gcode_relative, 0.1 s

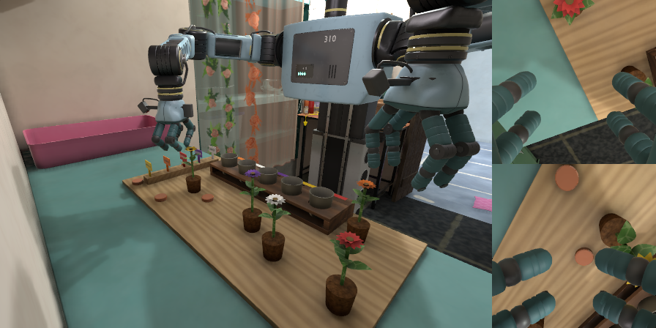R 525 -142 159, -1 1 -100, -83 -56 1, 27, tips 19 -22 109, 19 21 109, -19 22 109, -19 -22 109. L 442 359 239, 1 0 -100, -44 -90 0, 58, tips 19 37 131, 19 -37 131, -19 -37 131, -19 36 131. Base. Camera 823 445 368, -64 -68 -36, -73 68 0

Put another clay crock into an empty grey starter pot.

T1 G91 G1 X7.4 Y-8.1 Z-22.7 A0.2 B-0.1 C0.8 S26.5
T2 G91 G1 X0.1 Y-0.3 Z0.1 A0.0 B0.0 C0.0 S58.1
